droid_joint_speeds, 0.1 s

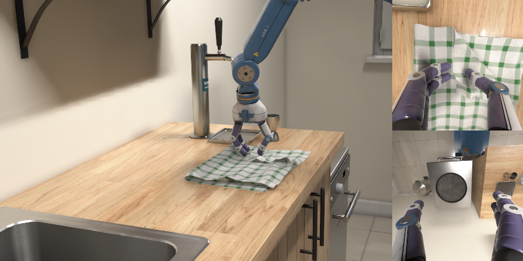R joints 164 1 84 -1 -79 -90, 533 -233 1334, 0 0 -100, 0 100 0, 126, tips 0 -75 146, 12 74 147, -12 74 147. L joints 123 28 92 -4 -32 -20, 536 334 934, 1 -23 -97, -100 0 -1, 24, tips 0 22 145, 12 -20 147, -12 -20 146. Torso joints 838. Camera 76 1709 1340, 40 -88 -23, -91 -41 -4

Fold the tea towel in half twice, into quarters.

[0.00, -0.01, 0.00, 0.01, 0.00, 0.00, 0.00, 0.000, 0.000, 0.000, 0.000, 0.000, 0.000, 0.000, 0.000, 0.000, 0.01, 0.02, 0.01, -0.03, 0.00, 0.01, 0.82, 0.000, -0.027, -0.001, 0.000, 0.027, -0.001, 0.000, 0.026, 0.000, 0.000]
